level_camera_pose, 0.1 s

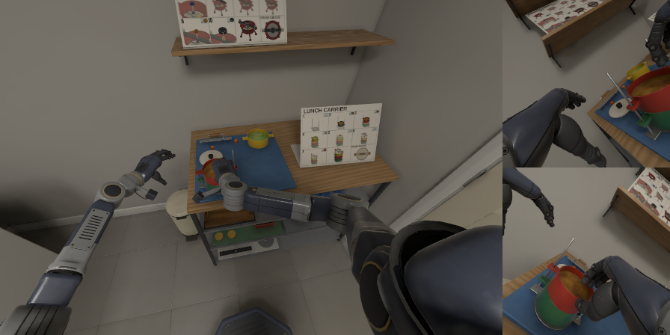R -130 553 485, -18 86 47, -29 -50 81, 28, tips 15 25 124, 21 69 126, 4 68 125, -12 77 121, -28 70 110. L -337 546 509, 16 80 57, -21 60 -77, 96, tips 15 12 123, 21 -106 124, 4 -106 125, -13 -107 122, -28 -104 102. Base. Camera 1562, 0 73 69, 100 0 0
R468638371482586547471450581028t500500500i500500500m500500500r500500500l500500500 L416636377516580557479560423096t500500500i500500500m500500500r500500500l500500500 B500500500

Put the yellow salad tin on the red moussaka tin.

R470633361484589543472454584031i500501500m500502500r500496500l500502500
